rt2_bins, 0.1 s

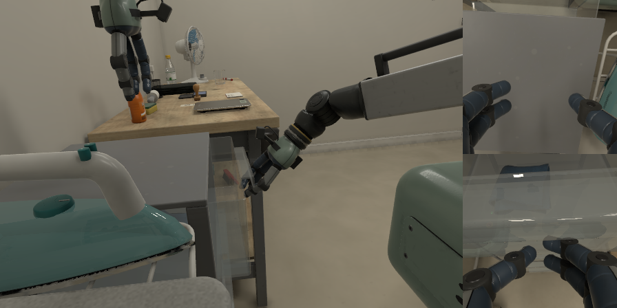R 550 359 788, -1 71 -71, 100 1 0, 7, tips 0 -12 145, 12 11 147, -12 11 147. L 489 558 1043, 0 0 -100, -100 0 0, 62, tips 0 40 145, 12 -39 146, -12 -39 147. Camera -23 417 1092, 94 -4 -35, -7 -99 -8

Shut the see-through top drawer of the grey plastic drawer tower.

0 128 137 128 128 128 128 241 128 128 128 128 128 128 128 128 128 128 128 128 128 128 128 129 128 128 128 128 128 128 128 128 128
